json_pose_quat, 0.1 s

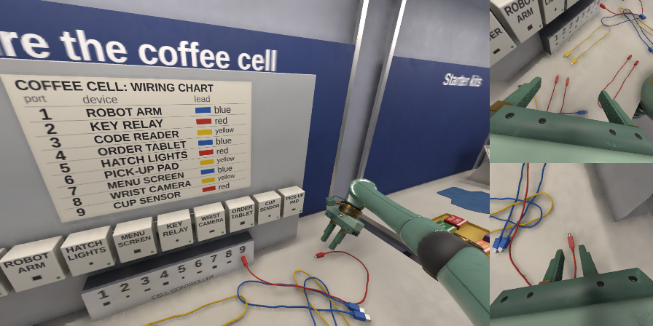R 520 -513 56, 3 50 -87, 100 -8 -1, 29. L 425 316 216, 29 -57 -77, -89 -45 0, 110. Base. Head -24 20. Camera 173 -37 541, 86 -38 -34, -40 -92 0
{"right": {"position": [0.520, -0.513, 0.056], "rotation": [0.177, -0.711, -0.655, -0.187], "gripper": 0.029}, "left": {"position": [0.425, 0.316, 0.216], "rotation": [0.177, 0.802, -0.491, 0.291], "gripper": 0.110}, "base": [0.000, 0.000, 0.000], "head": [-0.414, 0.351]}

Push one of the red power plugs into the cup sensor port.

{"right": {"position": [0.520, -0.506, 0.043], "rotation": [0.177, -0.710, -0.655, -0.188]}, "left": {"position": [0.424, 0.316, 0.216]}}
